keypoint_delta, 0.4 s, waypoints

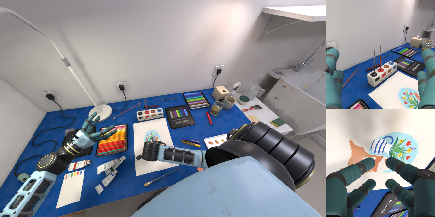R -55 648 263, -2 89 45, -57 -38 73, 14, tips 19 -15 131, 19 15 132, -19 16 131, -19 -15 132. L -284 444 295, 55 0 83, 83 0 -55, 112, tips 19 66 131, 19 -66 131, -19 -66 131, -19 66 131. Base. Head -34 49. Camera 719, 0 75 66, 100 0 0

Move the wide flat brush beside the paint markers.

R530467434498514391514539396t500500500i500500500m500500500r500500500 L500500500500500500500500500 B500500500
